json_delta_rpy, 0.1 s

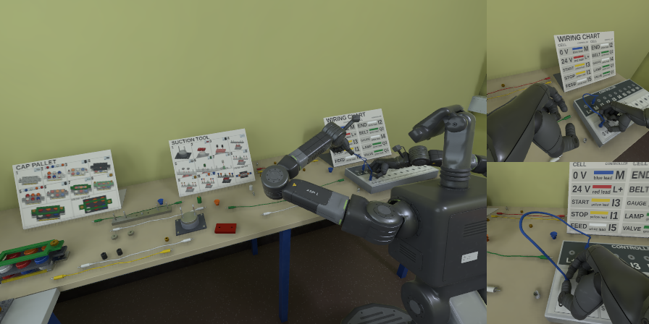R 511 -109 848, 6 60 -80, 100 -10 0, 0, tips 19 35 105, 19 54 107, 6 44 69, -10 40 61, -21 39 55. L 496 44 1014, -6 -64 -76, -100 10 0, 12, tips 17 -28 107, 17 -66 108, 6 -43 74, -10 -40 66, -21 -39 59. Base. Camera -366 682 1496, 87 -15 -46, -21 -98 -6

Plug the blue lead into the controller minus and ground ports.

{"right": {"middle": {"middle_x": 0.0, "middle_y": 0.0, "middle_z": -1.2}}}
